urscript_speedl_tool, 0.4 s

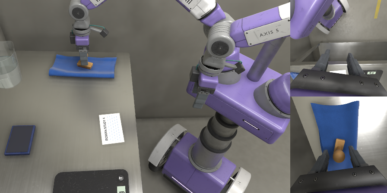R -180 701 817, 0 100 0, 14 0 -99, 60. L 231 582 526, 0 100 0, -11 0 -99, 52. Camera 762, 8 75 66, 99 -11 0

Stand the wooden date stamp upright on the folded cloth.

speedl(in_tool([0.003, 0.000, -0.086, 0.00, 0.00, 0.00]), a=5) # right
rq_move(91) # right
speedl(in_tool([0.000, 0.000, 0.000, 0.00, 0.00, 0.00]), a=5) # left
rq_move(113) # left
